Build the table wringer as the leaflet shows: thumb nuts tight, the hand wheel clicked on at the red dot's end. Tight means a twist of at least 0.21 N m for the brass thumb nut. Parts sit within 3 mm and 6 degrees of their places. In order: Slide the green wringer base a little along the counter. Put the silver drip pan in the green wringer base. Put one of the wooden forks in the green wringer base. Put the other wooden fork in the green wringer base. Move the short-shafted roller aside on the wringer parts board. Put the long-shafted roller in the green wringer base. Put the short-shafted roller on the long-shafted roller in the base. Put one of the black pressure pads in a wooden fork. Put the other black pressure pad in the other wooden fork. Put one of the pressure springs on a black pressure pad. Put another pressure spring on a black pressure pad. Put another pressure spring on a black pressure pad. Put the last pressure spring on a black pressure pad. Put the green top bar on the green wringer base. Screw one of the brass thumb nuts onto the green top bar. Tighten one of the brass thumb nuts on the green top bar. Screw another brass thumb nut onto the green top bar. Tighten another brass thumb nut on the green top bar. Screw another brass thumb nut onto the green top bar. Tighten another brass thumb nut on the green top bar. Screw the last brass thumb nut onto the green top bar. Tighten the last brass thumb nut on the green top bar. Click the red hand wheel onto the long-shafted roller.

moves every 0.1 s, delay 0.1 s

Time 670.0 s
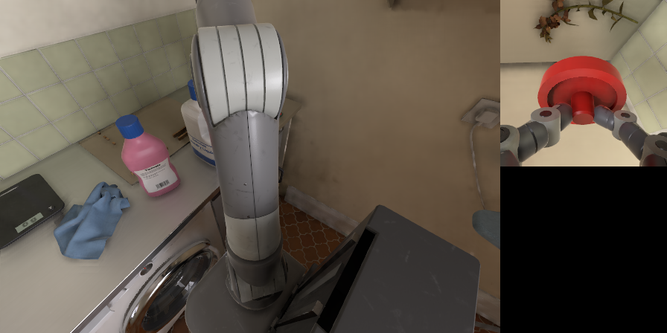C550 R479571459494565576409465523018t500477675i530595677m500519677r470595676e502527307 E451549

hold
R508498504500499506500
R516495507499499512500
R526492510499499517500
R529491512501498521500
R532490513502499523500
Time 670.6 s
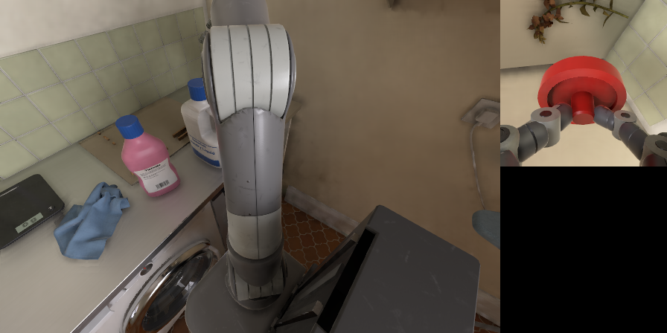C550 R486569462480564575418448522018t500477675i530595677m500519677r470595676e507528310 E451549

R533490513503500524500
R532491512505500524500
R532492510506501524500
R533493509506501523500
R532494508507501522500
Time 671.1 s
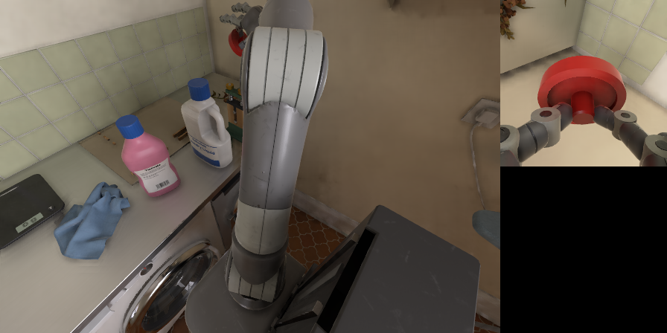C550 R502563469456544579449416518018t500477674i530595677m500519677r470595676e519530315 E451549

R534495506507501522500
R536496504507500521500
R540498501506498521500
R543499498505495520500
R545501493503491517500
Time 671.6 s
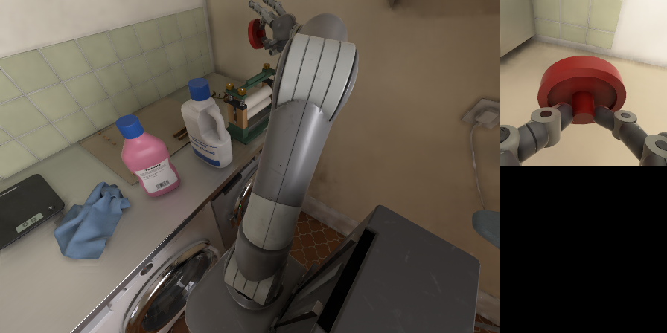C550 R522560471444514581486401508018t500478674i530595677m500519677r470595676e532536321 E451549

R545505487500488514500
R544509481497486509500
R540513476495485503500
R533518472494487496500
R526522470494491491500
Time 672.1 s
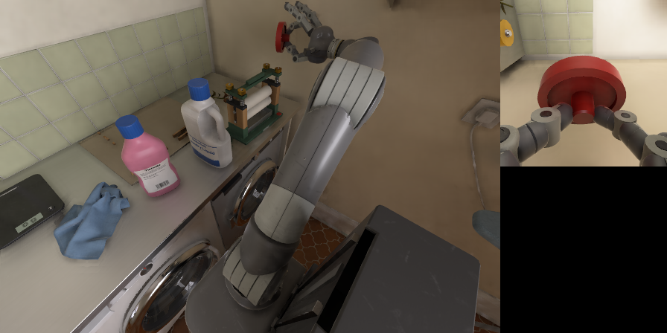C550 R545564461426507566500401510018t500478674i530595677m500519677r470595676e549547328 E451549

R520523470494495488500
R515524472494497486500
R510521478495499488500
R506515485496500491500
R503508492498500494500
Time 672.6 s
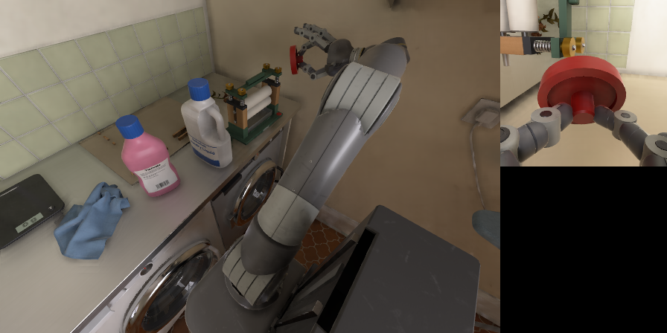C550 R554577447426528561479404519018t500478674i530595677m500519677r470595676e549544323 E451549

hold
hold
R499499500499499500500
hold
hold
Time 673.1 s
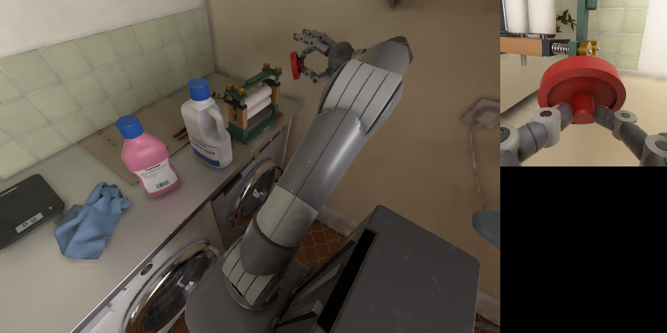C550 R555578446426532560475405520018t500478674i530595677m500519677r470595676e549544323 E451549

R493503504
R487507509
R485508512
R487506511
R490504508
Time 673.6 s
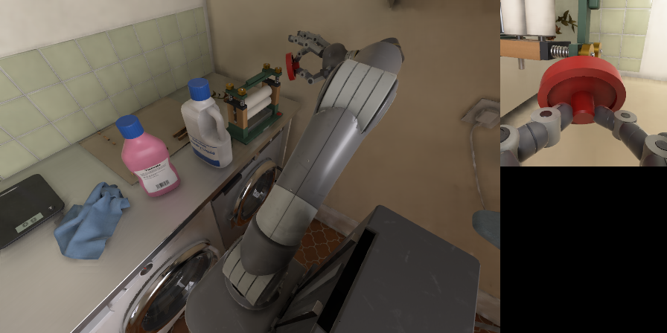C550 R550581450426532560475405520018t500478674i530595677m500519677r470595676e548544325 E451549

R491503506
R493503507
R494503509
R493503511
R491503511
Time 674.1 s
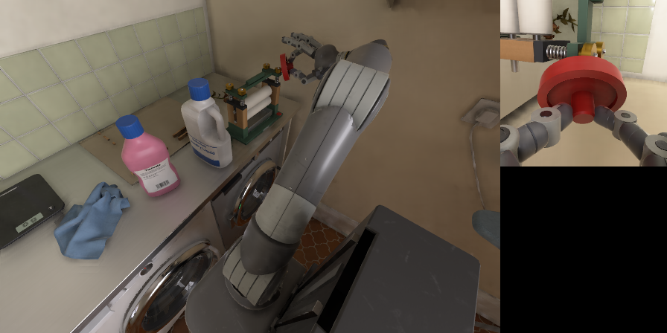C550 R546583454426532560475405520018t500478674i530595677m500519677r470595676e547546328 E451549

R490504509
R489504508t500527487m500459477
R488504507
R487505507
R486504505
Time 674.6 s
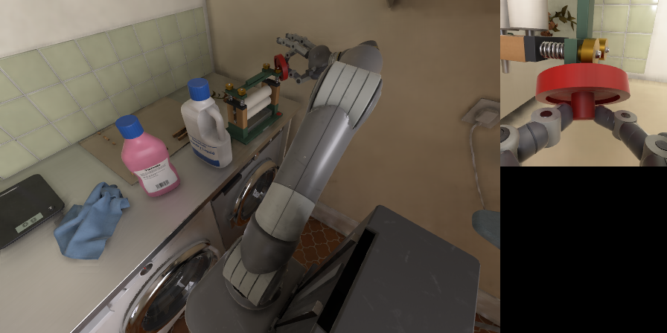C550 R541586459426532559475405520018t500478674i530595677m500519677r470595676e546547331 E451549

R486503504
R485503502
R485503501
R491501500
R496500499
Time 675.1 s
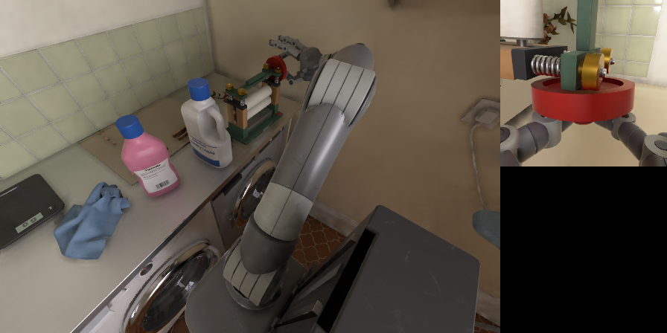C550 R534588461426532560475405520014t500480673i530595677m500517677r470595676e544546330 E451549

R499499499500501501500
R498499499
hold
R499499499
R503500502498503499500
